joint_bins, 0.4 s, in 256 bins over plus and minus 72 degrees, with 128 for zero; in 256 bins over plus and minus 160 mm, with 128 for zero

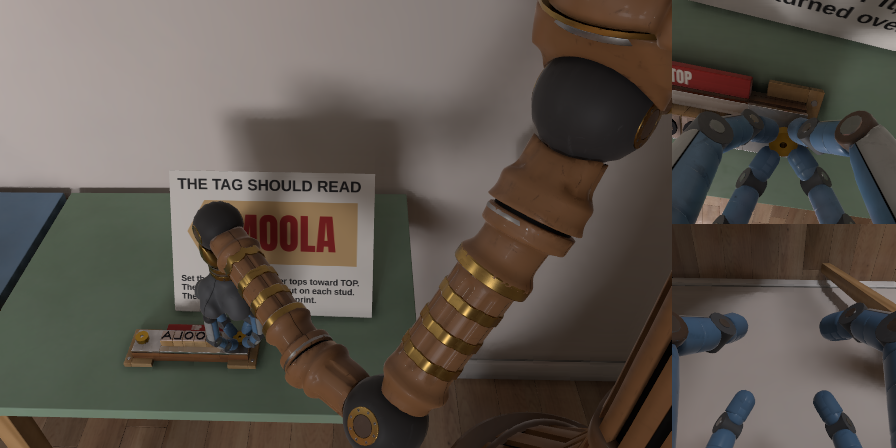R joints 86 54 -134 142 28 -91 59, 366 -209 99, 16 2 -99, 98 13 16, 90, tips 0 -55 179, 54 0 179, 0 55 179, -54 0 179. L joints 95 36 -90 104 36 -101 109, 512 512 51, 0 1 -100, 28 -96 -1, 19, tips 0 19 179, 20 -1 179, 0 -20 178, -19 0 179. Torso joints 522. Base. Camera -194 789 973, 61 -45 -66, -61 -79 -3

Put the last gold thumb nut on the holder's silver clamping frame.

128 128 128 128 128 128 128 118 128 128 128 128 128 128 128 128 128 128 128 128 126 147 113 128 144 142 59 5 128 128 128 128 128 128 128 128 128 127 128 129 127 128 128 128
